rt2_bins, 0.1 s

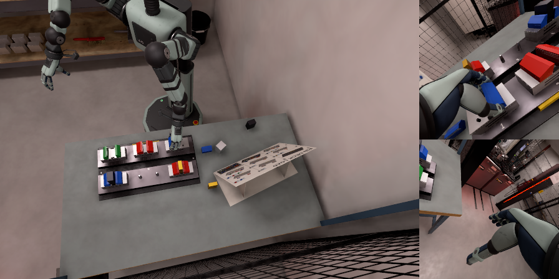R 539 -160 1178, 0 0 -100, 100 0 0, 81, tips 13 -10 103, 18 89 104, 3 90 105, -11 90 102. L 424 365 983, 21 -22 -95, -70 -71 1, 50, tips 12 -9 104, 18 -71 105, 4 -72 106, -10 -65 102. Base. Camera 778 733 2129, -38 -17 -91, -56 82 8

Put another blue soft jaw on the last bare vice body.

0 128 128 128 128 128 128 0 128 128 128 128 128 128 128 128 128 128 128 128 127 128 126 128 128 128 143 128 128 128 128 128 128 128 128 128 128 128 128 128 128 128
